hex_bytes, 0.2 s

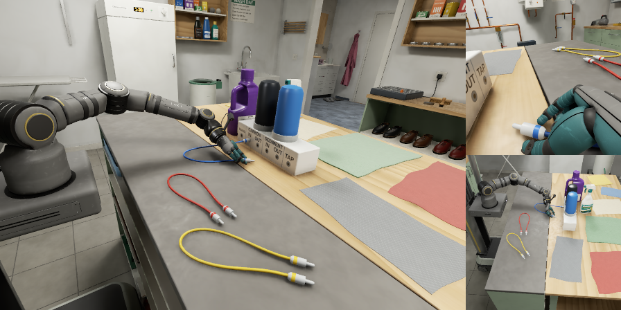R 59 378 771, 76 65 0, 1 0 -100, 15, tips 14 20 105, 13 59 105, 6 36 62. Base. Camera 1248, 2 42 91, 100 -5 0

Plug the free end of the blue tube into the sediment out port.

800800800800800800E587F88488008037CF800800800800800800800
